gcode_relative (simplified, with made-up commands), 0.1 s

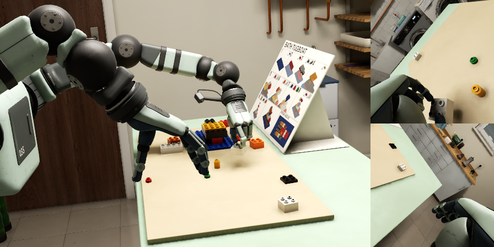R 464 -372 213, 0 0 -100, 98 21 0, 81, tips 13 -10 103, 18 89 104, 3 89 105, -11 90 102. L 628 158 64, 0 0 -100, -24 97 0, 16, tips 14 -19 91, 14 -58 92, 5 -37 54, -8 -35 48. Base. Camera 496 -1109 490, 0 96 -27, 100 -2 -8

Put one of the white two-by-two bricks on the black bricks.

T1 G91 G1 X0.0 Y-0.3 Z-0.1
T2 G91 G1 X-2.4 Y13.3 Z8.2 A-0.4 B0.3 C1.8 S1.2
